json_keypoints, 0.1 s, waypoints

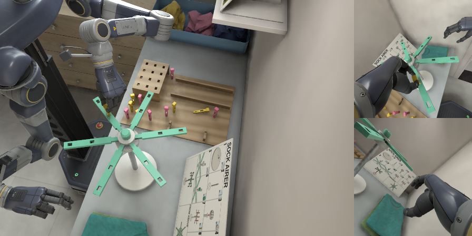R 255 -476 1049, 59 -2 -81, 80 21 57, 70, tips 15 4 125, 24 89 126, 6 89 125, -10 40 66, -21 39 60. L 299 -158 1149, -16 -20 -97, -78 63 0, 7, tips 15 -31 124, 15 -62 125, 6 -45 65, -10 -43 57, -21 -41 53. Base. Camera 623 -575 1893, -10 50 -86, 97 25 3
{"right": {"points": [184.8, -473.2, 1146.1, 219.2, -485.4, 1023.2, 291.0, -466.4, 1074.5], "thumb": [14.9, 3.9, 124.6], "index": [23.8, 89.2, 125.5], "middle": [6.3, 89.1, 125.4], "ring": [-9.8, 40.4, 66.3], "little": [-20.9, 38.7, 59.9]}, "left": {"points": [318.3, -133.4, 1264.6, 288.4, -149.0, 1148.6, 309.6, -166.1, 1148.6], "thumb": [15.4, -31.0, 124.3], "index": [15.5, -61.6, 125.0], "middle": [6.5, -44.7, 64.7], "ring": [-10.4, -42.6, 57.0], "little": [-21.2, -40.8, 52.5]}, "base": [0.0, 0.0, 0.000]}

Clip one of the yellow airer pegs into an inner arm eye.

{"right": {"points": [184.9, -473.1, 1146.2, 219.1, -485.3, 1023.2, 291.2, -465.9, 1074.7], "thumb": [14.9, 3.0, 124.5], "index": [23.9, 89.3, 125.5], "middle": [6.3, 89.2, 125.5], "ring": [-9.9, 40.8, 65.4], "little": [-21.5, 39.6, 59.4]}, "left": {"points": [318.2, -134.1, 1258.8, 291.2, -151.9, 1142.8, 306.7, -164.5, 1142.9], "thumb": [15.4, -37.1, 123.0], "index": [16.3, -56.0, 123.5], "middle": [6.4, -44.8, 64.7], "little": [-21.1, -40.7, 52.5]}, "base": [0.7, -0.3, 0.000]}
